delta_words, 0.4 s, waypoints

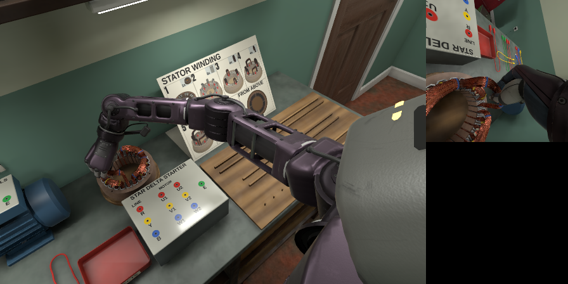R -319 550 394, -34 93 13, -24 5 -97, 0, tips 13 33 105, 14 49 105, 6 37 58, -8 34 51, -18 34 46. Base. Camera 674, -3 74 67, 100 4 0

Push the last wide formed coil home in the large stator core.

R down 4 cw 1t500506498i501495499m500500500r500500500l500500500 B500500500
